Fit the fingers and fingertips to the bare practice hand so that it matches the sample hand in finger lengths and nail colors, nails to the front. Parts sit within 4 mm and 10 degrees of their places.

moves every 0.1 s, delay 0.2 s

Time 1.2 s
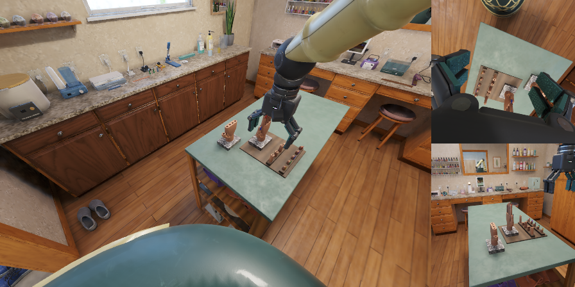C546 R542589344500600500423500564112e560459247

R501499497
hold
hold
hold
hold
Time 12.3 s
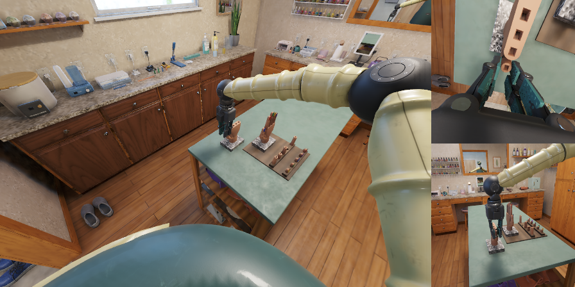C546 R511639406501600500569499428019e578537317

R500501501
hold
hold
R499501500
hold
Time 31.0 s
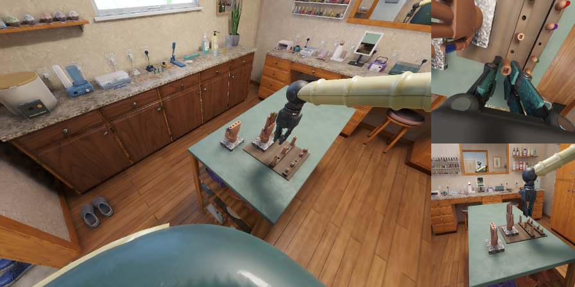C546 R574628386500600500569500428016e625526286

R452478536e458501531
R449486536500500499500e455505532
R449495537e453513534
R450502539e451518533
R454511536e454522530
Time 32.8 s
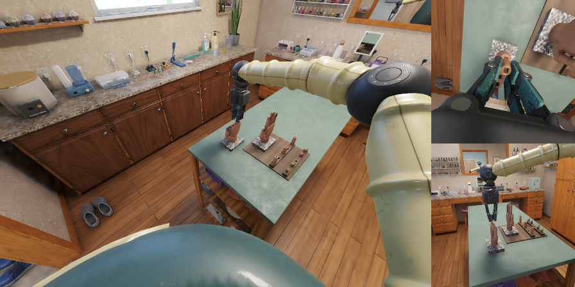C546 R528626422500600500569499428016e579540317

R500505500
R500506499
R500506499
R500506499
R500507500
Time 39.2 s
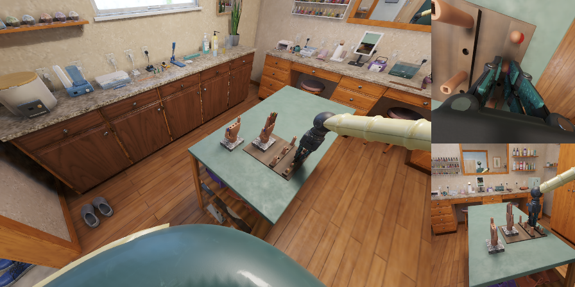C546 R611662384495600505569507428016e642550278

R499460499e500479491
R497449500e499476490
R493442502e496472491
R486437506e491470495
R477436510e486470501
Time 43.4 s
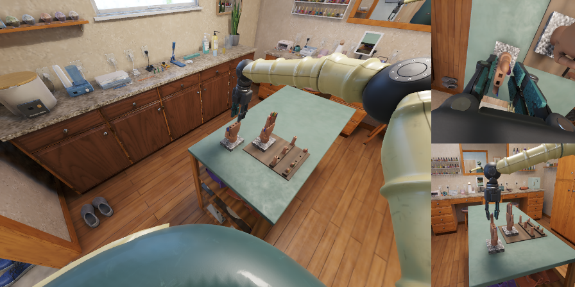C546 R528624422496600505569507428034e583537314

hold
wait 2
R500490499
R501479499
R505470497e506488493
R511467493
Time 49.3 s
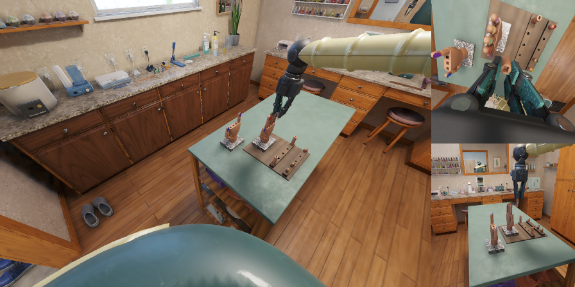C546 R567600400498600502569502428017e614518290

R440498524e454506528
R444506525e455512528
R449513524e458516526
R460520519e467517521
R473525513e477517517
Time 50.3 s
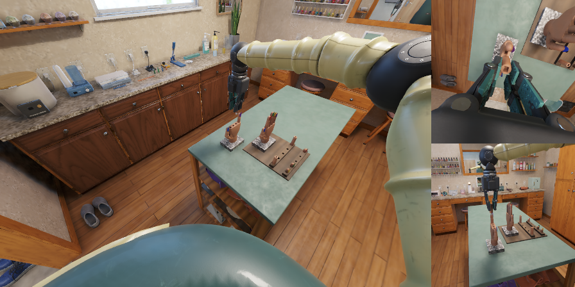C546 R523613418499600501569502428017e579531314

R501515499
R501507499
hold
hold
hold
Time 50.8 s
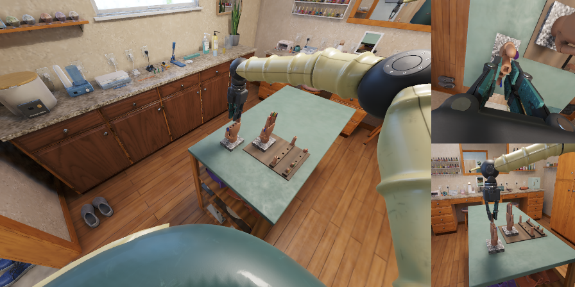C546 R523622418499600502569502428017e580534315

hold
R501501499
R502503498
R502505498
R501505499
R500505500
R500505500
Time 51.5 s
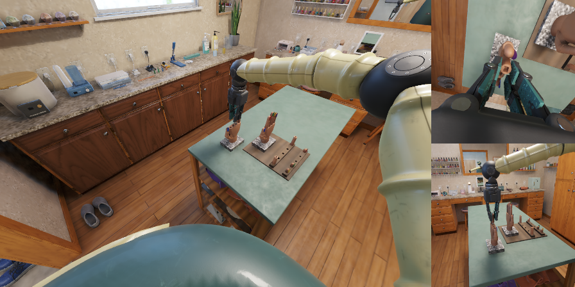C546 R524624417499600502569502428017e580534315

R500506499
R500508499e502507502
R500510499
R500512500
R500507501
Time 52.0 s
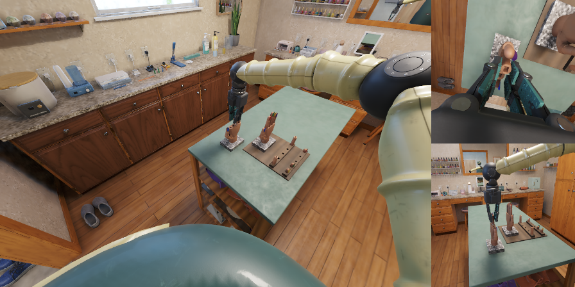C546 R524625418500600503569502428017e581535315

R500503499
hold
hold
R500502499499500500517
R501501499
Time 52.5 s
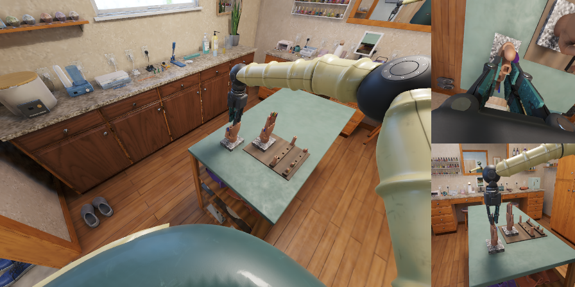C546 R524627418499600502569502428017e581536315

hold
R500498500
hold
hold
hold
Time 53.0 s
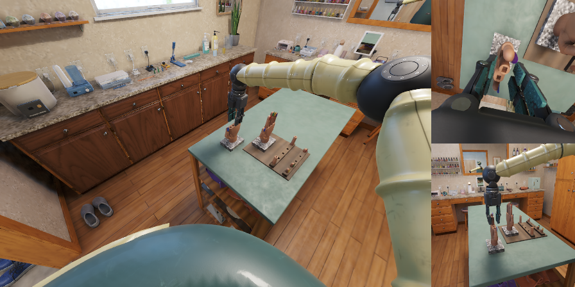C546 R524627417499600502569502428034e581536315

hold
R500490499
R500479499
R501469498
R503465495
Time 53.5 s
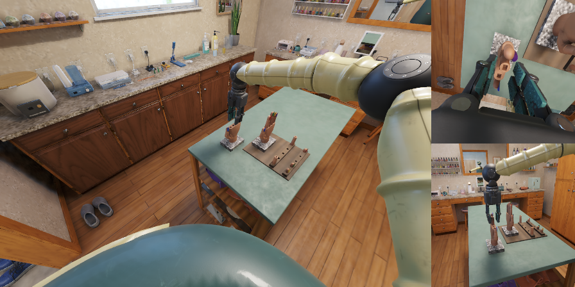C546 R524625417499600502569502428034e581535315

R512471488e516482487
R521481480
R533494470500500501500
R541502463e546484471
R544512458500500501500e551489468
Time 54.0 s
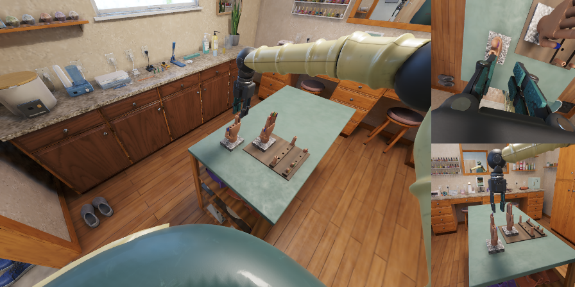C546 R530611411499600502569502428034e587526309

R544520456500500501500e549493468
R543525458500500501500e545497469
R541526460500500501500e542500470
R541527460500500501500e540502470
R542528459500500501500e539503468
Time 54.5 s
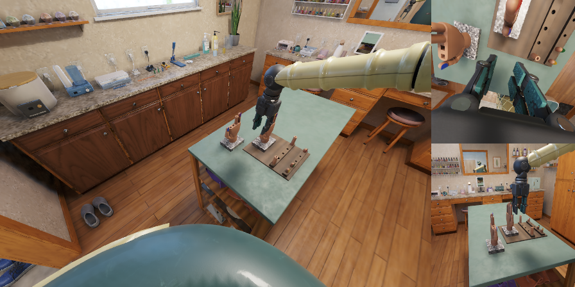C546 R553620389498600504569504428034e612519292

R541533460500500501500e536507470
R540536462e533510472
R535535467e528512477
R530532472
R522529478500500501500
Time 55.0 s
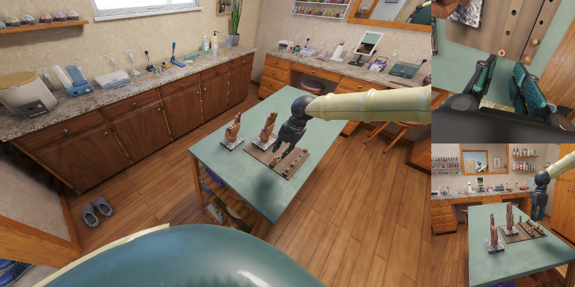C546 R577639366496600505569506428034e635524274

R516526484
R508521491
R502516496
R499509499
hold
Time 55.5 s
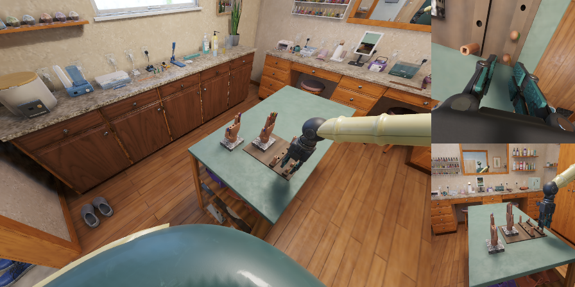C546 R584651359495600505569507428034e640528270

hold
hold
R502507501
R503514501e502511504
R503518501e502513505
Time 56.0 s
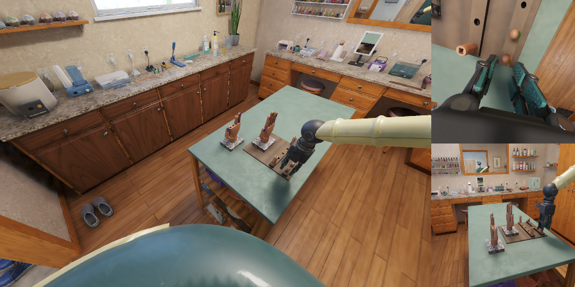C546 R585654359495600505569507428034e640529271

R502516501e501510505
R500512501e500506504
R499508500e499504504
R500504500e499502502
R500501500e499500501
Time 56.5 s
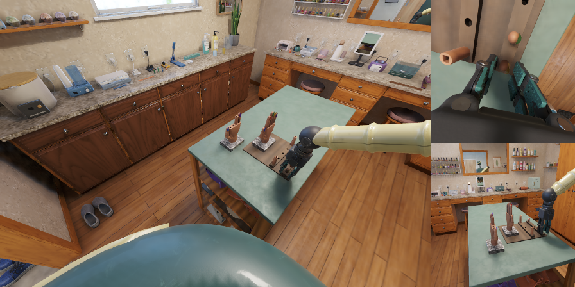C546 R585661359495600505569507428034e641534273

hold
R499500500500500500476
R500500500
hold
hold
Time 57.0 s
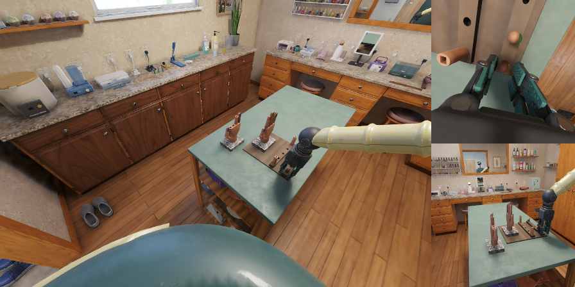C546 R585662359495600505569507428020e640534273

hold
hold
R499493500
R498484500
R492473506e496488498
R485466514e491487503
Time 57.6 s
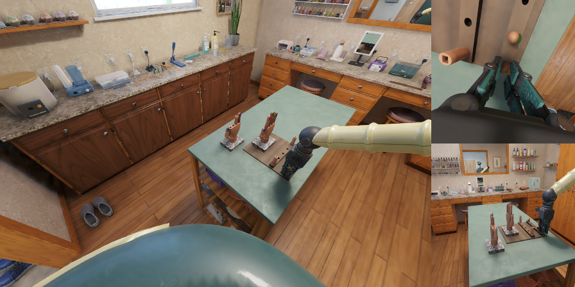C546 R585660359495600505569507428016e640534273

R476462525e483486512
R469460532e477487519
R464460537e472488524
R461463538e469491526
R458464540e466493528
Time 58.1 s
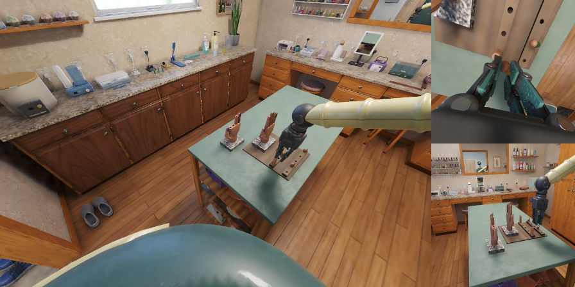C546 R574641371495600505569507428016e634526277

R456463542e463494529
R456466542e461496529
R456471541e460499529
R456475542e458503530
R456478542501501500500e456506530
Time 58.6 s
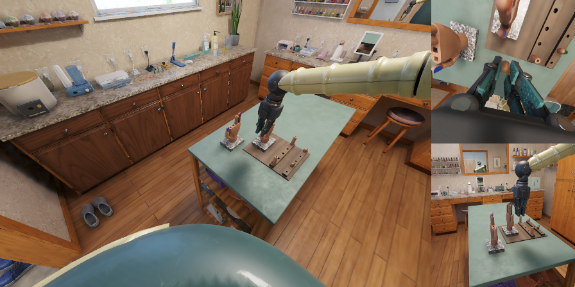C546 R551621392495600504569506428016e615522292

R459481539e457508527
R464485535e460509524
R471495529e466511520
R478506522e475514516
R487512512
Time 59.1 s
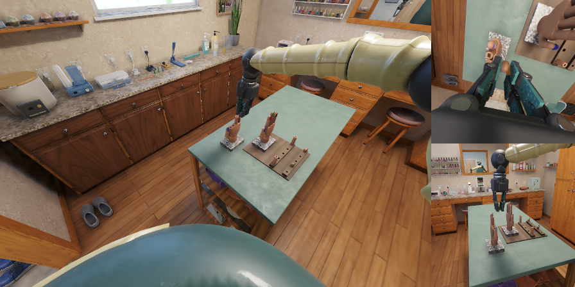C546 R530611413495600504568506427016e592526307

R496512505
R500507500
R501502499
hold
hold
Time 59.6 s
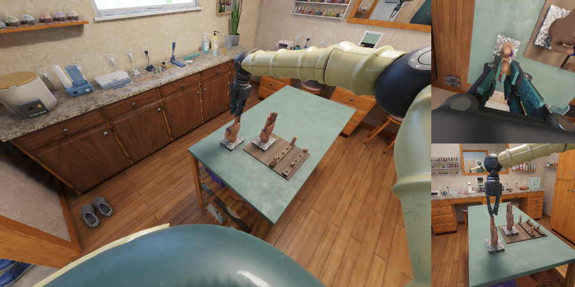C546 R525616418495600505568507427016e584531312

hold
R498501500
R497503501
R497505501
R498505500
R499505499
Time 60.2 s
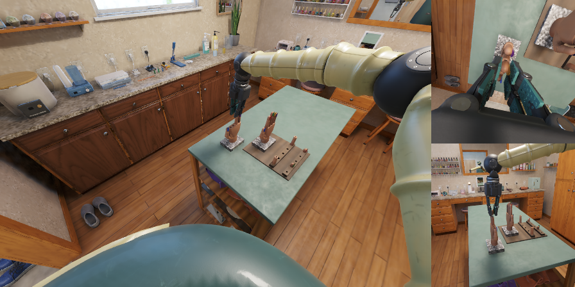C546 R524617418495600505568507427016e584531313

R500505499
R499507499
R499510500
R499512500
R499513499
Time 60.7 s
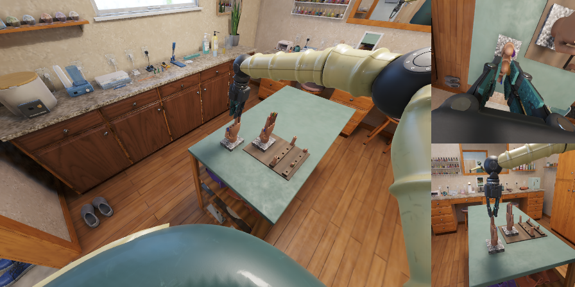C546 R524618418496600506568507427016e584532313

R500501501500500500500
R500500501499500500500
hold
hold
hold
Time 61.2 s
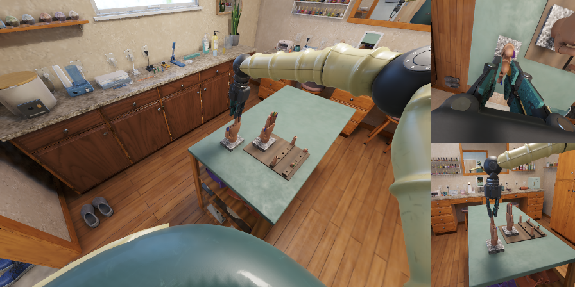C546 R524618418496600505568507427016e583531313

hold
hold
R500500499
R500500498
R500502498499500501500
R500505499
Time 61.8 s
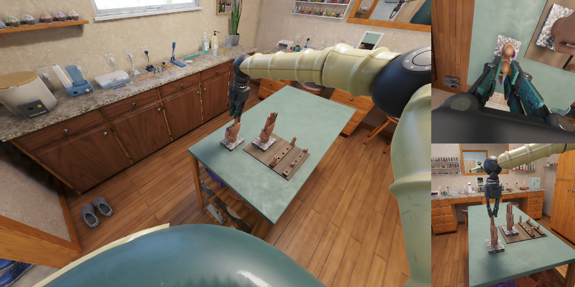C546 R524618418496600505568507427016e583532313

R500506500
R500506500
R500506500
hold
R499505500500499500500
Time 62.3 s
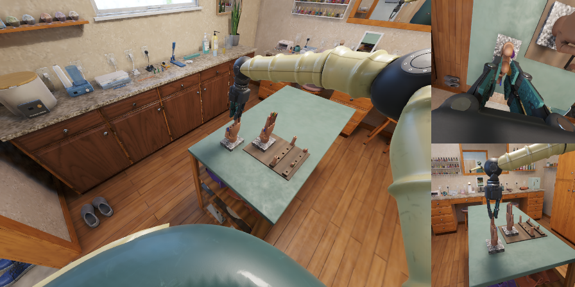C546 R524620418495600505568507427016e584533313

hold
hold
R498502500499500501518
R498500500
hold
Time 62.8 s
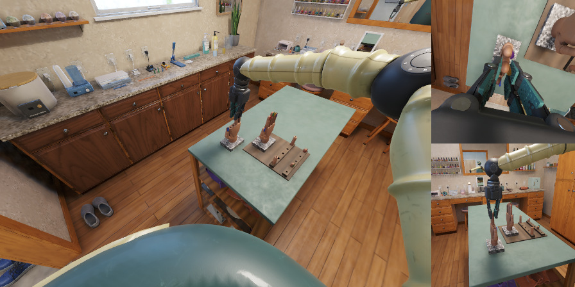C546 R525620418496600505568507427016e584532313

hold
hold
R500499500
hold
hold
hold
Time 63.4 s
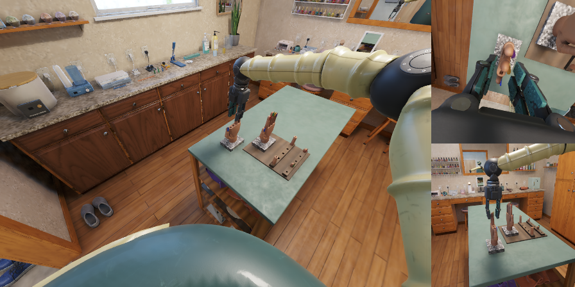C546 R524620418495600505568507427034e584533313

R500491500
R501481499
R507473499
R516471498e510489492
R531470498e519488488
R545473495e527488484
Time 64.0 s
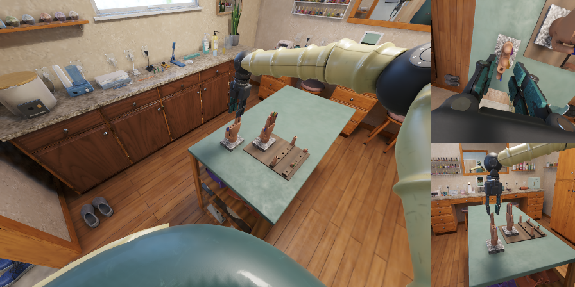C546 R526612418495600505568507427034e585528311

R558479493499500499500e533491481
R567485491e536495480
R571493491499500499500e538498479
R571501490499500499500e537503480
R569508490498500499500e533507483
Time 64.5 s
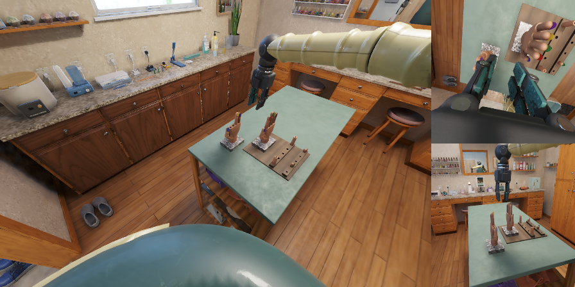C546 R555600414496600504568506427034e603524300

R567515492498500498500e530511485
R562523492e528514487
R557531492e527517488
R551541492e525522491
R541549492499500499500e521526495
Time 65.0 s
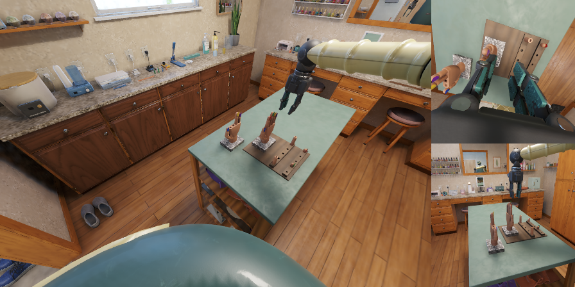C546 R587606410498600502569503427034e617528293

R527555493e515527499
R514554495e509525502
R504548496e505522503
R499538498e503520504
R499526500e501513503
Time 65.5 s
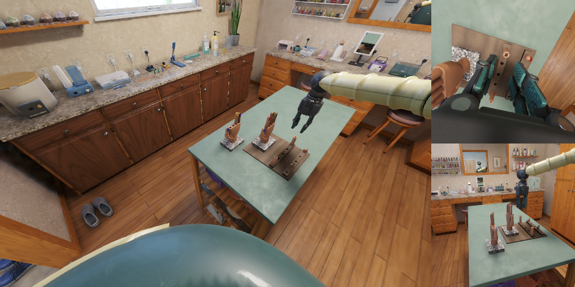C546 R606633406498600501569502427034e627542291

R500517501
R500507501
hold
hold
hold
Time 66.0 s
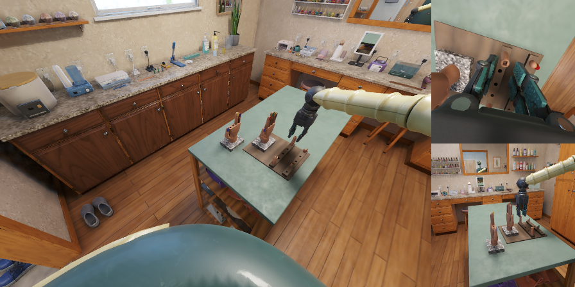C546 R606646406498600501569502427034e627549293

hold
R500506501
R500513501
R499516500
R499513500
R499509500
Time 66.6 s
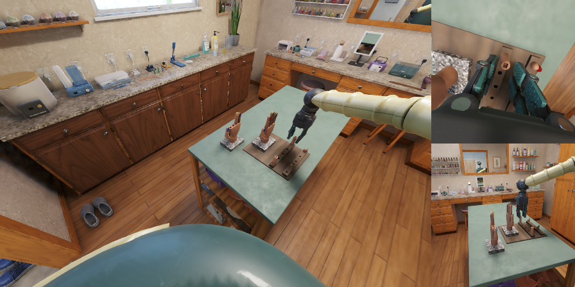C546 R606650406498600501569502427034e627550294

R500506501
R500503501
hold
R499500499500500500476
hold
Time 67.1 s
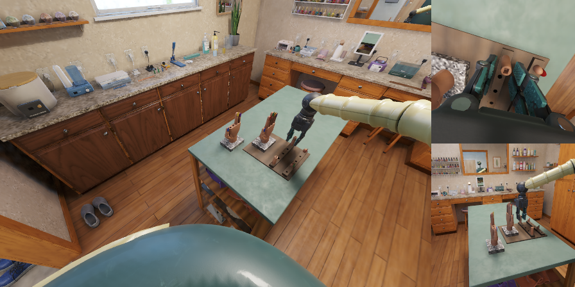C546 R606653406498600501569502427034e626552295

R500500500
hold
hold
hold
R500492500
R500483500
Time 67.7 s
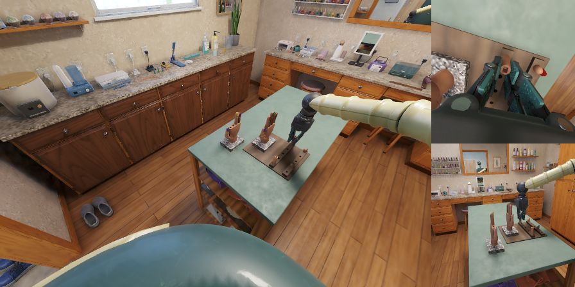C546 R606653406498600501569502427017e627552295

R501472500e502487494
R500464500e502484493
R498453499e500476492
R493444498e497469491
R485440499e493468493
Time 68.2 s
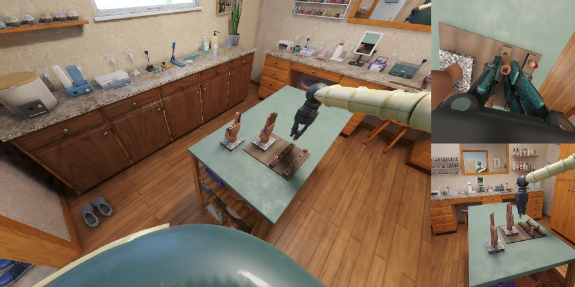C546 R606640406498600501569502427017e627547293

R477440502e487469497
R469442504e483470500
R462447504e480473502
R457451504500500500500e477475505
R452455505e475477506
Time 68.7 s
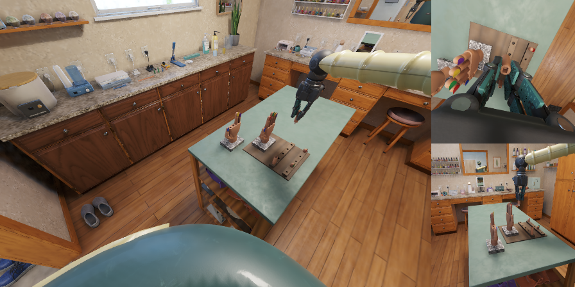C546 R595609406499600502569502427017e622530290

R449460505
R444466504500499501500
R440474504
R437479505e467490514
R435487506e465495516
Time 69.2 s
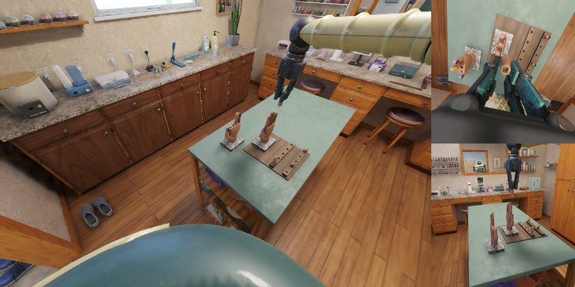C546 R565586409498600502569503428017e605516295

R435494506e464497516
R436503505501500501500
R441511504
R451519504
R462526504
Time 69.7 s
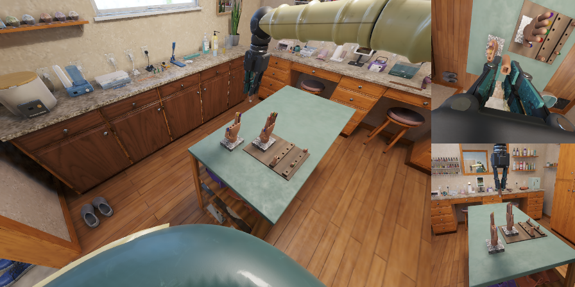C546 R534584412498600502569503428017e589514302

R478535502e492516512
R491542500e501519510
R500546500e505520508
R502546501e505521508
R501540501
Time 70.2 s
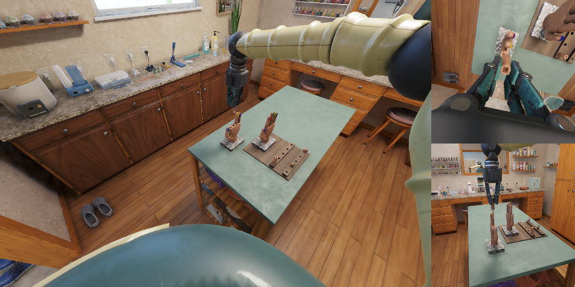C546 R520602413498600502569503428017e580521309

R501531500
R500520499
R500513499
R500506500
hold
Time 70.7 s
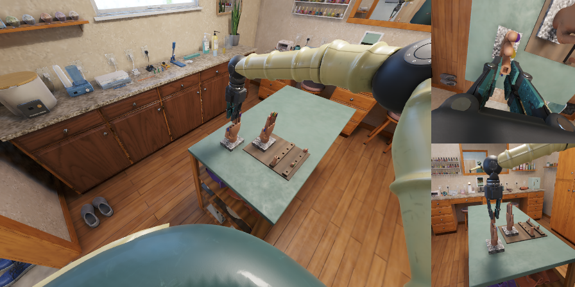C546 R520619413497600503569504428017e581529312

hold
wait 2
R500500500
R500501500
R499503501
R499504501
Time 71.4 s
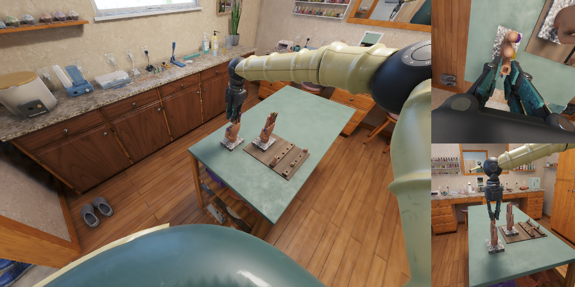C546 R520620413497600503569504428017e581529313

R499505501
R500505500
R500506500
R500507500
R500509500
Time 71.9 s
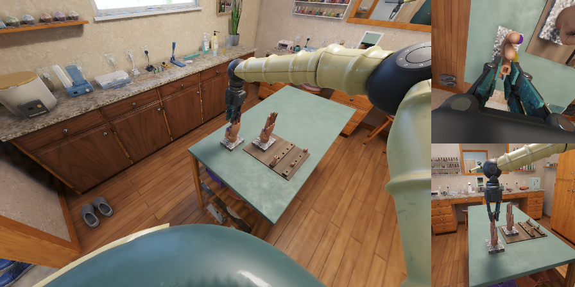C546 R520622414498600503569504428016e581530313

R500507501
R500505500
hold
hold
R499503501499500501517
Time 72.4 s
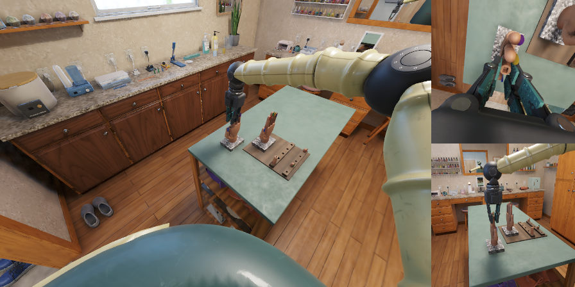C546 R520624414498600503569504428016e580532314

R499502501
R499502500500500500500
hold
hold
hold
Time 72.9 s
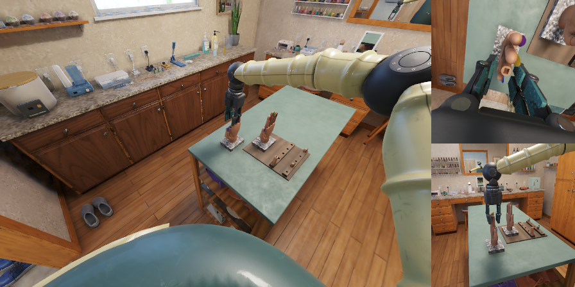C546 R520625414497600502569503428034e580532314

hold
hold
hold
R500490500
R501479500e503492496
